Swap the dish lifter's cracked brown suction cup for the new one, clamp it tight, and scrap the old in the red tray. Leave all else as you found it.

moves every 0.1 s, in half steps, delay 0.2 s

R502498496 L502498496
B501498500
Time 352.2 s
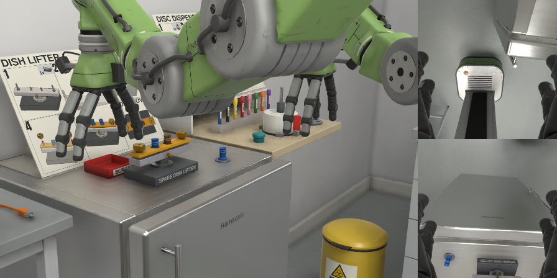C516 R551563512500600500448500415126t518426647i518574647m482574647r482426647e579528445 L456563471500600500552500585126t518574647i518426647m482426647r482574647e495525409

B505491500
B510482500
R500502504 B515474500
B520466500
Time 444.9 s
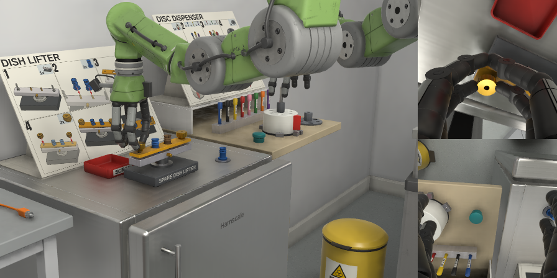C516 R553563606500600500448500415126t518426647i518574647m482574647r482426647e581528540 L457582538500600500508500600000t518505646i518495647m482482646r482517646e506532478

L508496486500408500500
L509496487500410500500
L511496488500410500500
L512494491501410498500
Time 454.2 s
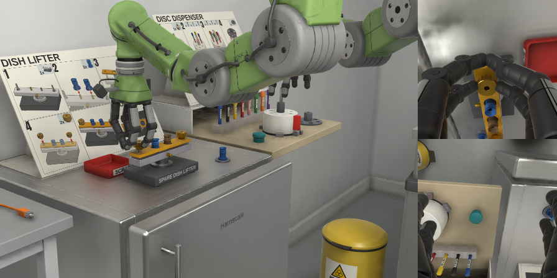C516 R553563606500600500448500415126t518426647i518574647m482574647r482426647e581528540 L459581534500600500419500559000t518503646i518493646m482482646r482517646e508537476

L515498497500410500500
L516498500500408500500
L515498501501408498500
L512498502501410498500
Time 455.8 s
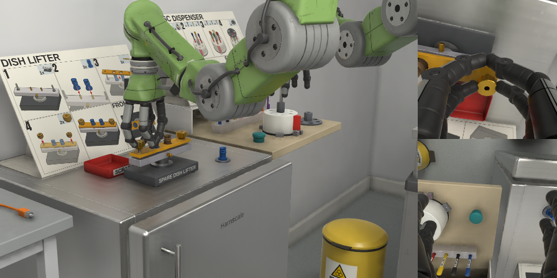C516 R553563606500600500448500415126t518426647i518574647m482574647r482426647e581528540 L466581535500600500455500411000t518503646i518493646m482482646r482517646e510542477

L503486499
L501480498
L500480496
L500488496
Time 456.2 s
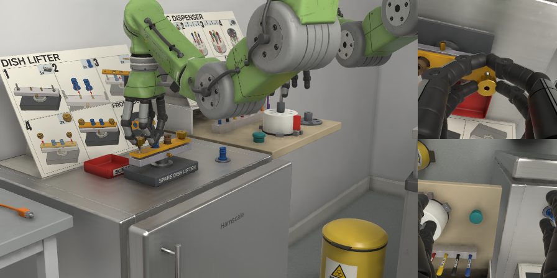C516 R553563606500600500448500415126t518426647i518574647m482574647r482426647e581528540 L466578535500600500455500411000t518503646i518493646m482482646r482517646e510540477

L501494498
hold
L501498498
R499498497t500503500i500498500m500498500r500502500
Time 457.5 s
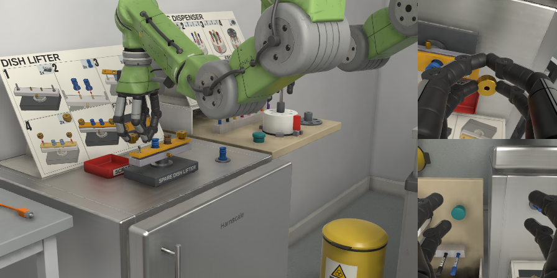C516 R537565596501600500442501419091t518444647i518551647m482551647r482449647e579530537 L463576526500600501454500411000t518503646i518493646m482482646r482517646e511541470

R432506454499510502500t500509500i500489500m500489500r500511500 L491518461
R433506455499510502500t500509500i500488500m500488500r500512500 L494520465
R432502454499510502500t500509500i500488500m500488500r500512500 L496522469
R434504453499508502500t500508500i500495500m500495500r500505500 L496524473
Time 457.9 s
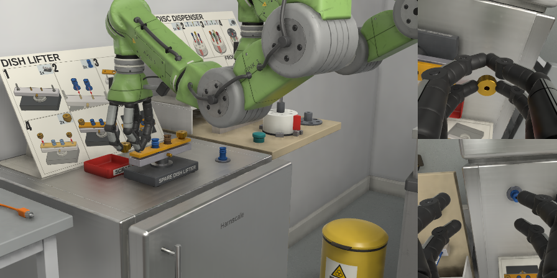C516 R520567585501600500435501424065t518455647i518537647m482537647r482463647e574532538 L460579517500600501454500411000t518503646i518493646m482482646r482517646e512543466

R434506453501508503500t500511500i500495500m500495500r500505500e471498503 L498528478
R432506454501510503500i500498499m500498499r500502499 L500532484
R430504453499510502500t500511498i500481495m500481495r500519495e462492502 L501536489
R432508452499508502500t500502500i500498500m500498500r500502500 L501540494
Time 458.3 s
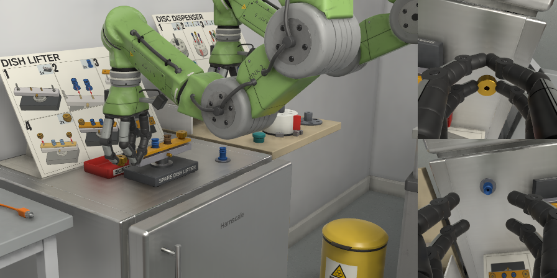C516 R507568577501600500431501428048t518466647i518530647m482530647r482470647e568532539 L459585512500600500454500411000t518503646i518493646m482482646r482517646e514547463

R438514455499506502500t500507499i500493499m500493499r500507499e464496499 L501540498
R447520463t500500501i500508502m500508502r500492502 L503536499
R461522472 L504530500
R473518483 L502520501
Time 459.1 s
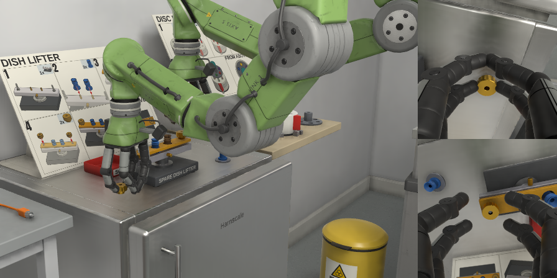C516 R487574563501600500427500432039t518472647i518528647m482528647r482472647e556533538 L459598512500600500454500411000t518503646i518493646m482482646r482517646e516552461

hold
hold
hold
hold
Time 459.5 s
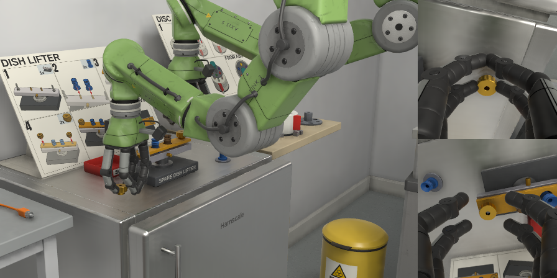C516 R487575563500600500427500432040t518472647i518528647m482528647r482472647e557533538 L459598512500600500454500411000t518503646i518493646m482482646r482517646e515552461

R503498499
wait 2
L503500499
L503504499
L501508498
L499510497
L499510497
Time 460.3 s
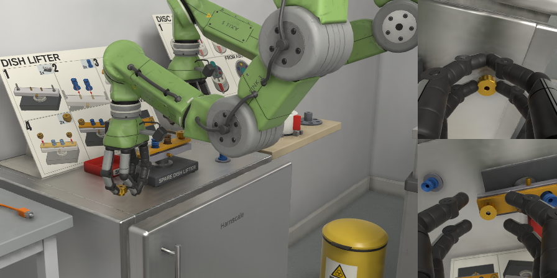C516 R487574563500600500427500432040t518472647i518528647m482528647r482472647e557533538 L459599512500600500454500411000t518503646i518493646m482482646r482517646e516552461

L500508500
L502506501
L503508499
L501498498
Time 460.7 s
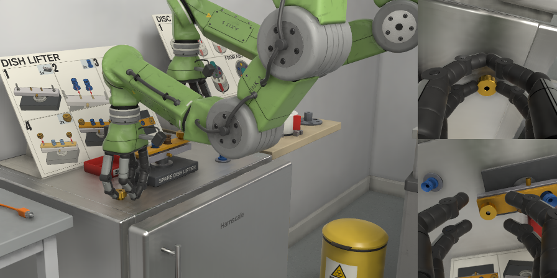C516 R487574563500600500427500432040t518472647i518528647m482528647r482472647e557533538 L459601512500600500454500411000t518503646i518493646m482482646r482517646e516553461

Li500524487
hold
hold
hold
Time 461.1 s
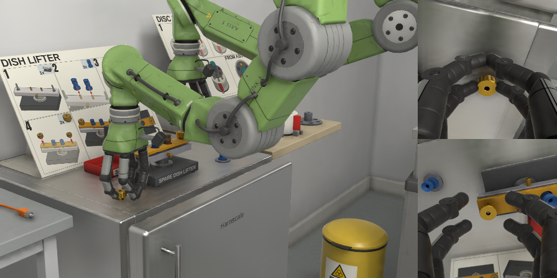C516 R487575563500600500427500432040t518472647i518528647m482528647r482472647e557533538 L459601512500600500454500411000t518503646i518493646m482483646r482517646e516553461

hold
hold
hold
L503500499t500486492i500521488m500524490r500477490
Lt500499497i500507495m500512495r500488495
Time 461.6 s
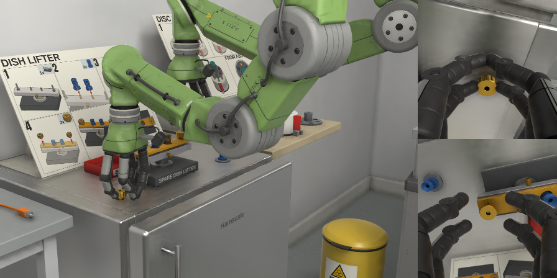C516 R487574563500600500427500432040t518472647i518528647m482528647r482472647e557533538 L459601511500600500454500411000t518503646i518493646m482483646r482517646e516553461

Lt500516501i500488500m500498500r500503500
Lt500522501i500480501m500491500r500509500
Lm500491501r500509501
Lm500492501r500508501
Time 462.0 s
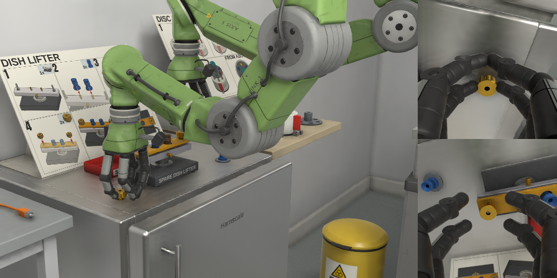C516 R487574563500600500427500432040t518472647i518528647m482528647r482472647e557533538 L459601512500600500454500411005t518511646i518490645m482481646r482519646e516553461

Lm500497500r500503500
hold
Lr500499500
hold
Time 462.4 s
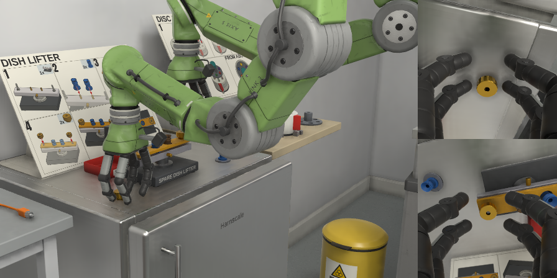C516 R487574563500600500427500432040t518472647i518528647m482528647r482472647e557533538 L459601511500600500454500411036t518526646i518474646m482473646r482527646e516553461

L503494499
L503488499
L503480499
L503466499
L501454498
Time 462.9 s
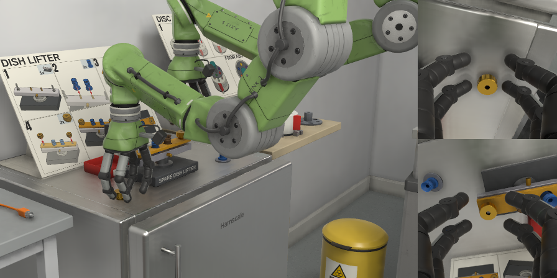C516 R487574563500600500427500432040t518472647i518528647m482528647r482472647e557533538 L459599511500600500454500411037t518526646i518474646m482473646r482526647e516552461

L500448500
L499452502
L499464502
L501478498
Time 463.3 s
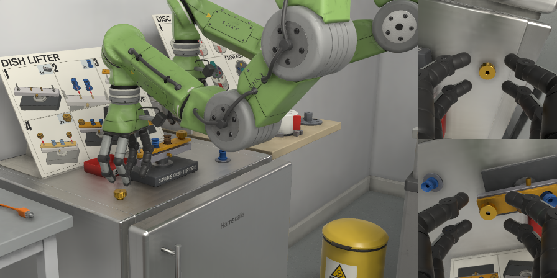C516 R487574563500600500427500432040t518472647i518528647m482528647r482472647e557533538 L459589512500600501454500411037t518526646i518474646m482473646r482526647e514549462

hold
hold
hold
R503502499t500503500i500498500m500498500r500502500
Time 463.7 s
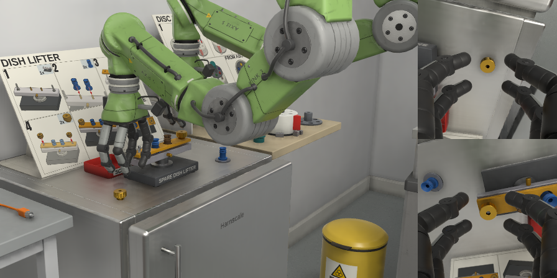C516 R487574563500600500427500432040t518472647i518528647m482528647r482472647e557533538 L459586512500600500454500411037t518526646i518474646m482473646r482526647e514548463

R503508499t500505499i500494499m500494499r500506499
R503514499t500516495i500478493m500478493r500522493
R501518498t500504499i500495499m500495499r500505499
R502522496t500497501i500504501m500504501r500496501
R501522498502500501500
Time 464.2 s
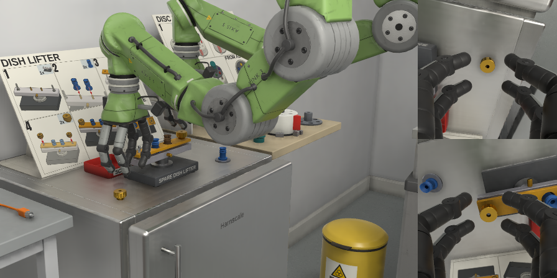C516 R487577563500600500427500432018t518482644i518516644m482516644r482484644e557535538 L459586512500600500454500411037t518526646i518474646m482473646r482526647e514548463

R501522498 L503498499
R501522498
R502514501
R502508501
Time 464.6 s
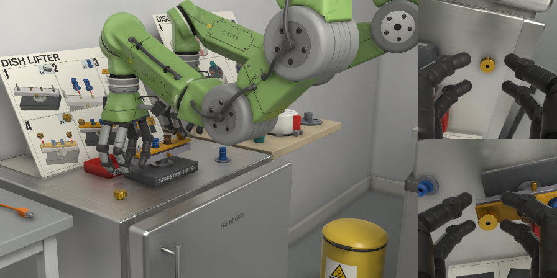C516 R487582563500600500427500432032t518476647i518524646m482524646r482476646e558538538 L459586512500600500454500411037t518526646i518474646m482473646r482526647e514548463

hold
hold
hold
Rt500505500i500496500m500496500r500504500
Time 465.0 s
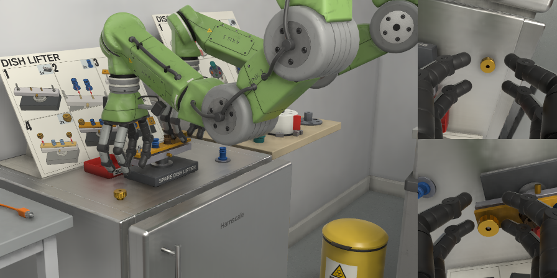C516 R487584563500600500427500432033t518476647i518524646m482524646r482476646e558538538 L459586512500600500454500411037t518526646i518474646m482473646r482526647e514548463

R501500498
Rt500505500
R501498498t500505500i500496500m500496500r500504500
R501498498t500505500i500496500m500496500r500504500
Rt500505500
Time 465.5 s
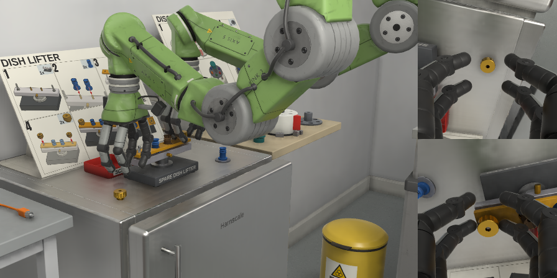C516 R487584563500600500427500432024t518481647i518521646m482521646r482479646e558538538 L459586512500600500454500411037t518526646i518474646m482473646r482526647e514548463

Rt500505500i500496500m500501500r500499500
Rt500505500i500496500m500501500
Rt500505500i500496500
Rt500505500i500496500
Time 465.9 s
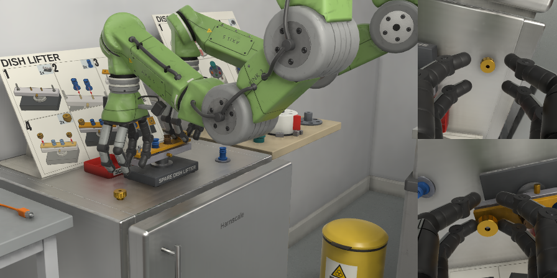C516 R486584563500600500427500432013t518487647i518516646m482520647r482480647e558538538 L459586512500600500454500411037t518526646i518474646m482473646r482526647e514548463

Rt500505500i500496500
Rt500505500i500496500
Ri500496500
Ri500496500
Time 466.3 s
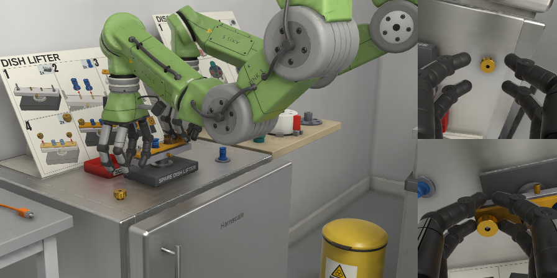C516 R486584563500600500427500432002t518493647i518512646m482520647r482479646e558538538 L459586512500600500454500411037t518526646i518474646m482473646r482526647e514548463

Ri500496500
Ri500495500
Ri500497500
Rt500508496i500490495m500489497r500510497
Rt500501499i500496499m500498500r500502500
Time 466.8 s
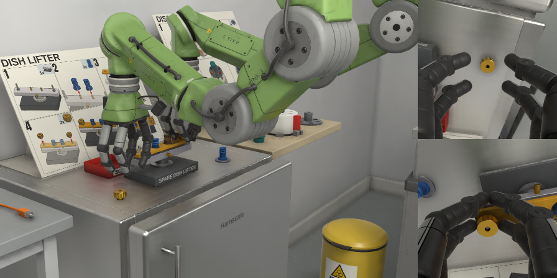C516 R486584563500600500427500432000t518495647i518508647m482519646r482480646e558538538 L459586512500600500454500411037t518526646i518474646m482473646r482526647e514548463

Rt500503499i500496499m500498500r500502500
Rt500513494i500481491m500483494r500516494
Rt500523487i500468480m500469485r500531485
Rt500527482i500462472m500462478r500538478
Rr500536479
Rm500464479
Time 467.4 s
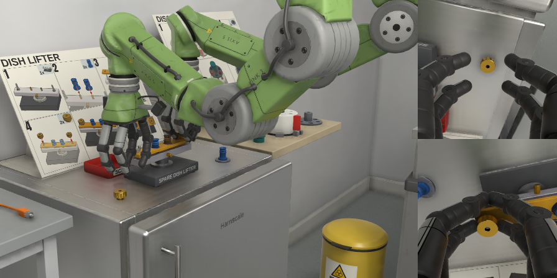C516 R486584563500600500427500432000t518497646i518507647m482517646r482482646e558538538 L459586512500600500454500411037t518526646i518474646m482473646r482526647e514548463

Ri500463473
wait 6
R503498499500496500500
R503496499500492500500
hold
hold
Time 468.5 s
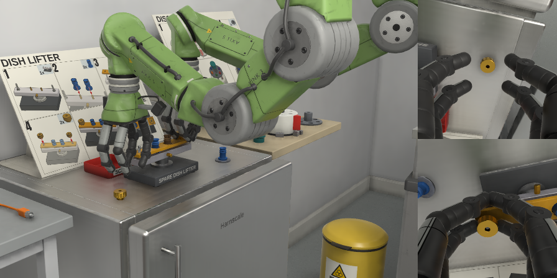C516 R487584563500600500428500430000t518497646i518507646m482517646r482482645e558538538 L459586512500600500454500411037t518526646i518474646m482473646r482526647e514548463

R503498499502492501500
R503498499502486501500
R503496499500490500500
Rr500536480
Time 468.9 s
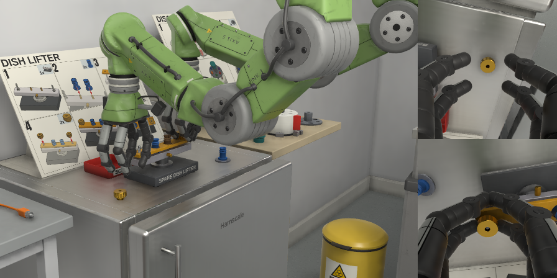C516 R487584563500600500432500427000t518497646i518507646m482517646r482482645e558538538 L459586512500600500454500411037t518526646i518474646m482473646r482526647e514548463

hold
hold
R504496500500480500500
R505496503500460500500
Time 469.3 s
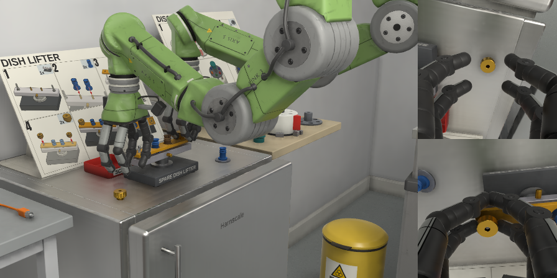C516 R487584563500600500434500425000t518497646i518507646m482517646r482482646e558538538 L459586512500600500454500411037t518526646i518474646m482473646r482526647e514548463

R506496506502444501500
R507496508501432503500
R504496509500428500500
R504494509500426500500
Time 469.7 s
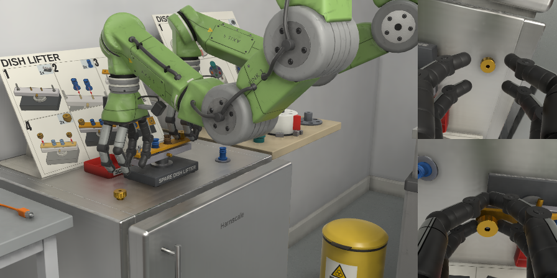C516 R487584564500600500462500408000t518497646i518507646m482517646r482482646e559536538 L459586512500600500454500411037t518526646i518474646m482473646r482526647e514548463

R502494510502426501500
R502494510502426501500
R500494509500426500500
R498496508500426500500
